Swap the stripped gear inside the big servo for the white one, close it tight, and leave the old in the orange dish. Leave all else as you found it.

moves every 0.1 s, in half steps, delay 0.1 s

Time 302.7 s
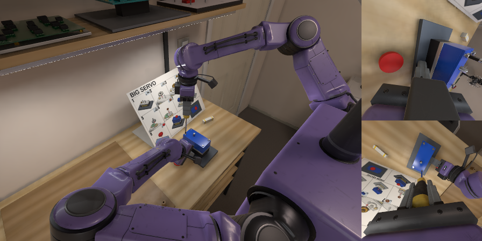C543 R506611383500600500471500404030e588541389 L513663369542577547552437557000e461581275

R497506500500664500500
R499506501500664500500e489468431
R499506501500662500500
R497506503500662500500
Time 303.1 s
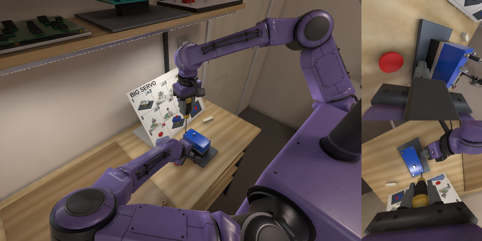C543 R506611383500600500408500460030e587535379 L513663369542577547552437557000e461581275

R497506503500662500500e486484434
R497506503500662500500e487490447
R499506501501654499500
R499506501501614499500
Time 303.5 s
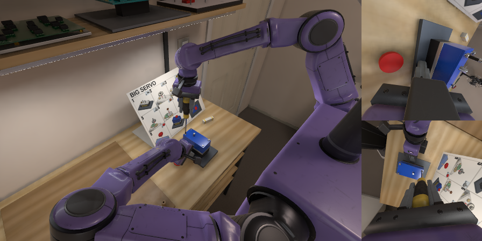C543 R506611383500600499409500542030e585533370 L513663369542577547552437557000e461581275

R499506501501568499500
hold
hold
hold
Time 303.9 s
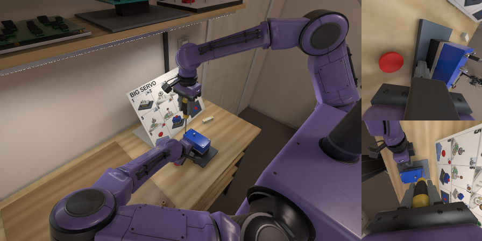C543 R506611383500600500426500567030e584533366 L513663369542577547552437557000e461581275

hold
R500494503
R500484503500492500500
R500482503500452500500e510500524
R499486501500406500500e514504546
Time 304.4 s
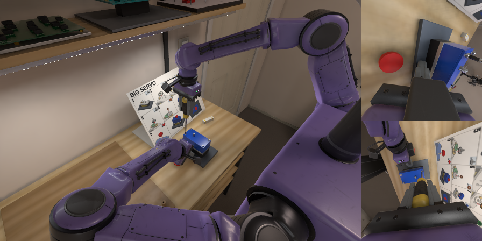C543 R506610383500600500425500566030e585532367 L513663369542577547552437557000e461581275

R500494500500368500500e514510563
R499498501500350500500
R499500501500344500500
R499500501500342500500e510528571
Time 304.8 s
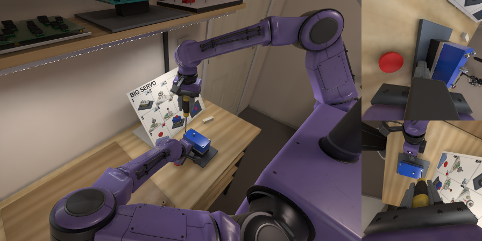C543 R506609383500600500400500505030e587534376 L513663369542577547552437558000e461581275

R499500501500340500500
R499500501499340499500
R499500501499340499500e504540568
R499500501499340499500
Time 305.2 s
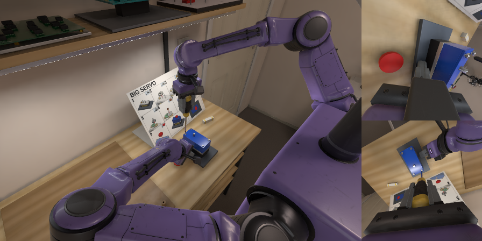C543 R506609383500600500430500428030e588539387 L513663369542577547552437557000e461581275

R499500501499340501500
R499500501499340501500e500550558
R499502501499340501500
R500502500500340500500e495558551
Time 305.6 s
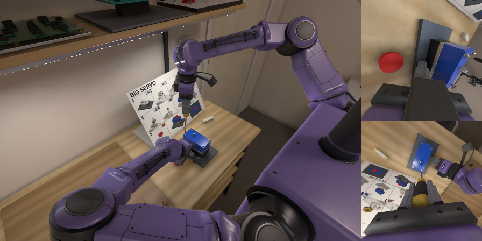C543 R506609383500600500508500400030e588546396 L513663369542577547552437557000e461581275

R499502501500340500500
R499500501500340500500
R499500501500340500500e492560537
R499500501500340500500
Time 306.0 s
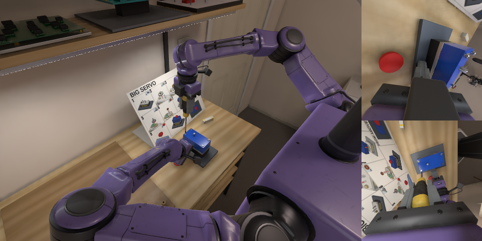C543 R506609383500600500581499441030e587555402 L513663369542577547552437557000e461581275

R500500500499340501500e488566533
R499500501500338500500
R499500501499340501500
R499502501500340500500e485564519
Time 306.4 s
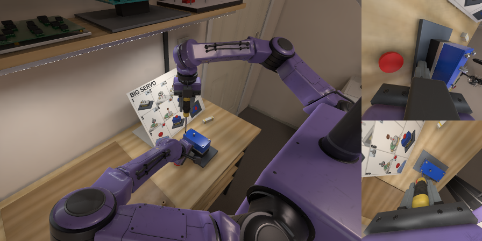C543 R506609383500600500597500523030e586564407 L513663369542577547552437558000e461581275

R500502500500340500500
R499502501500338500500e483568512
R499500501500338500500
R499500501500340500500e480568503
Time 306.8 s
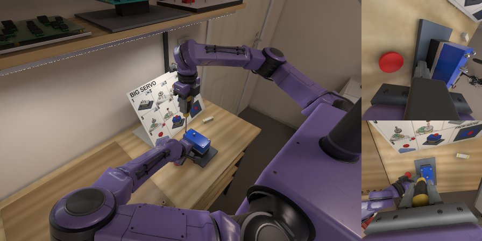C543 R506609383500600500547500589030e583574409 L513663369542577547552437557000e461581275

R499500501500340500500e483554500
R499502501500340500500e489540500
R499502501499340499500
R500502500499348499500
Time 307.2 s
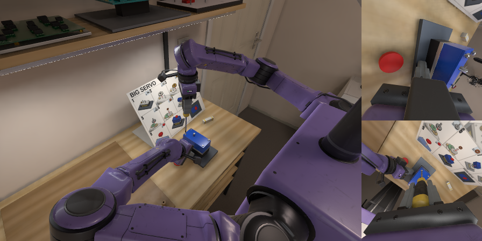C543 R506609383500600500464500593030e581582409 L513663369542577547552437557000e461581275

R500500500499386499500
hold
R499500501
R499500501500490500500
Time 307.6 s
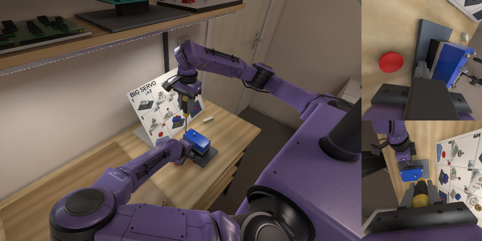C543 R506609383500600500418501558030e579585408 L513663369542577547552437557000e461581275

hold
hold
hold
R499512501
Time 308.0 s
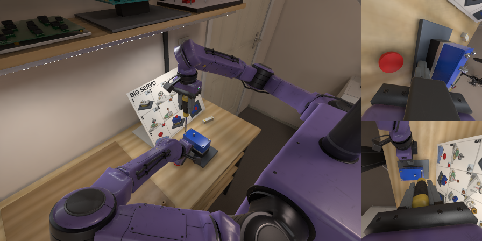C543 R506609383500600500417500555030e579585408 L513663369542577547552437557000e461581275

R499520501500508500500
R499522501500548500500
R499514501500594500500
R499506501500632500500e519454507
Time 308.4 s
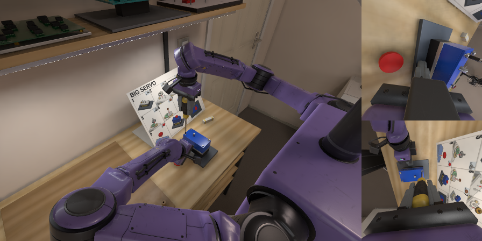C543 R506611383500600500428500570030e580585409 L513663369542577547552437557000e461581275

R500506503500650500500
R499506504500658500500
R497506503500660500500e518440498
R499506501499662499500
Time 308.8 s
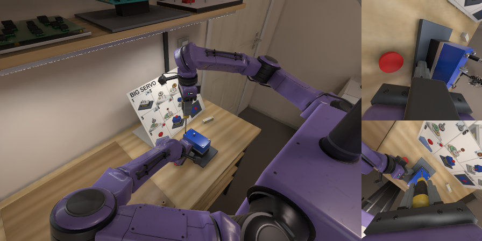C543 R506611383500600500501500600030e583576409 L513663369542577547552437557000e461581275

R499506501499662499500e514442491
R499506501499662499500
R499506501499662499500e512442484
R499506501499662499500
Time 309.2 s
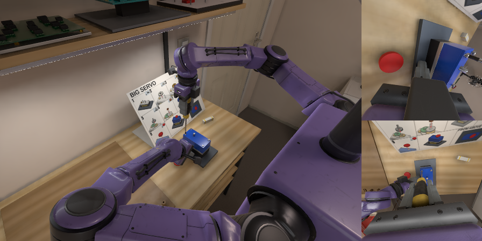C543 R506611383500600500576500565030e586566408 L513663369542577547552437557000e461581275

R499506501499662499500e511444477
R499506501499662499500
R499506501499662499500
R499506501500662500500e509442464
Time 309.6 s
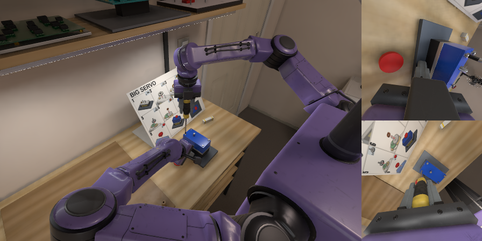C543 R506611383500600500599500485030e587557404 L513663369542577547552437557000e461581275

R500506500500662500500
R500506500500662500500e505448460
R499506501500662500500
R499506501499662499500
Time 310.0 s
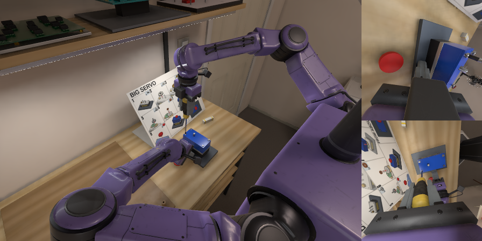C543 R506611383500600501553501415030e588548397 L513663369542577547552437557000e461581275

R499506501499662499500e499452446
R499506501500662500500
R499506501500662500500
R497506500500662500500e494460436
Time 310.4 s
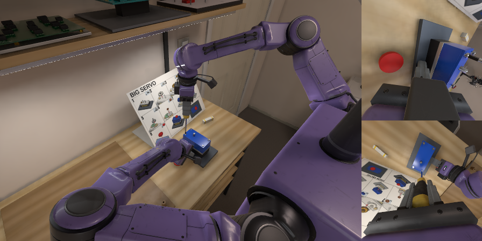C543 R506611383500600500471500404030e588540388 L513663369542577547552437557000e461581275

R497506500500662500500
R497506500500662500500
R497506500500662500500e490474429
R499506501500662500500
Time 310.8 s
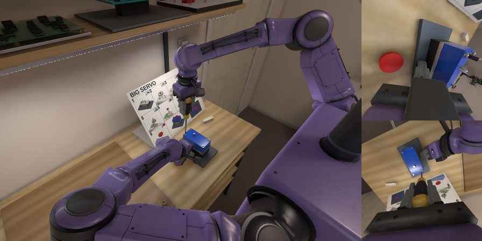C543 R506611383500600500409500460030e587535378 L513663369542577547552437557000e461581275

R499506501500662500500e487484435
R499506501500662500500e489488448
R497506500501654499500
R497506500501616499500
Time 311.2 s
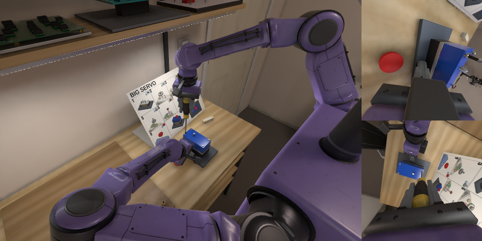C543 R506611383500600499409500542030e585533369 L513663369542577547552437557000e461581275

hold
hold
hold
hold
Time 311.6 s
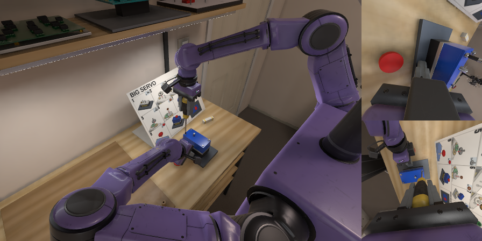C543 R506611383500600500426500567030e584533366 L513663369542577547552437557000e461581275

hold
R499494501
R499484501500492500500
R499482501500452500500e512500525
R499486501500406500500e517504546
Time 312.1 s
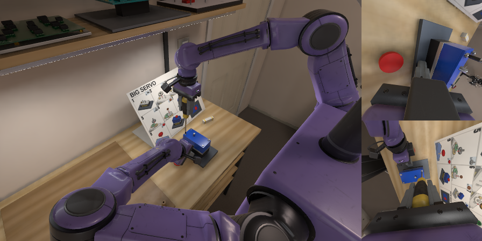C543 R506610383500600500422500563030e585532366 L513663369542577547552437557000e461581275

R501496501500368500500e516510565
R500498503499350501500
R499500501499344501500
R499500501500342500500
